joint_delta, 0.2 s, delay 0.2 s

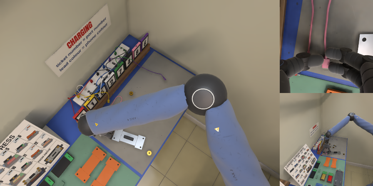R joints -25 116 -5 93 -56 21 -41, 594 -810 837, 1 0 -100, -83 56 -1, 5, tips 0 -17 158, 15 7 160, -15 15 160. Torso joints 596. Base. Camera 427 -610 1880, -8 -35 -94, -98 19 1

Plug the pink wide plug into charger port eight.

R527512492501483517496495t500504498i500496498m500496499 B500500500
